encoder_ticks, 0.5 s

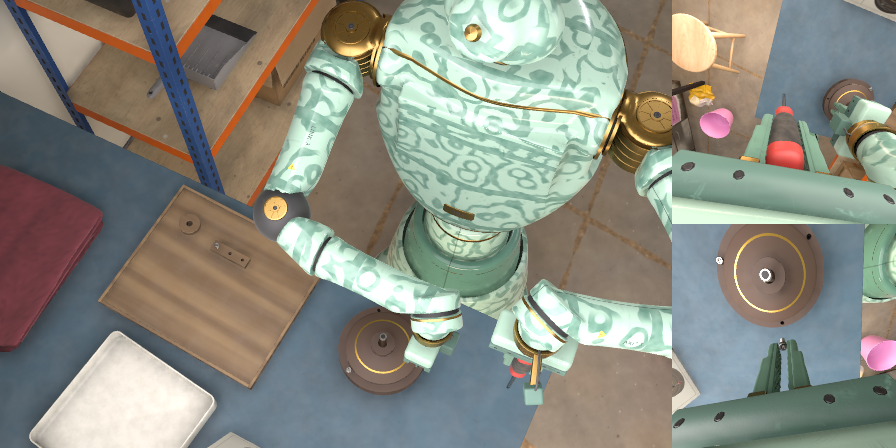R joints 79 6 -89 90 109 -110 33, 412 39 136, 0 -1 -100, -100 5 0, 10. L joints 94 42 -71 111 146 -136 -60, 432 186 322, 0 0 -100, 0 -100 0, 29. Torso joints 364. Base. Camera 855 114 1545, -39 -20 -90, -40 92 -4
2948,2116,1040,3077,3287,801,2419,10,3116,2529,1238,3307,3713,497,1367,29,364,0,0,2048

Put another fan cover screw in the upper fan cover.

2873,2110,1026,3029,3186,858,2358,0,3117,2529,1238,3307,3714,497,1367,19,364,0,0,2048
